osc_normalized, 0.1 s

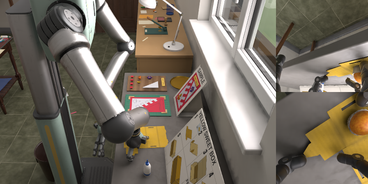R 297 -163 10, 4 7 -100, 43 90 8, 48, tips 0 -34 129, 23 102 129, 0 32 130, -23 102 129. L 191 -124 20, 33 -42 -85, 72 70 -6, 126, tips 0 78 144, 23 -103 129, 0 -74 147, -23 -103 129. Base. Camera 294 -985 963, 2 81 -58, 100 -3 -1

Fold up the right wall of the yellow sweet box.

[-0.002, 0.004, 0.024, 0.000, 0.000, 0.000, 0.46, 0.000, 0.000, 0.000, 0.000, 0.000, 0.000, 0.000, 0.000, 0.000, 0.000, 0.000, 0.000, 0.000, 0.000, 0.000, 0.000, 0.000, 0.000, -0.90, 0.000, -0.004, 0.006, 0.000, 0.000, 0.000, 0.000, 0.000, 0.000, 0.000, 0.000, 0.000, 0.000, 0.000, 0.000]
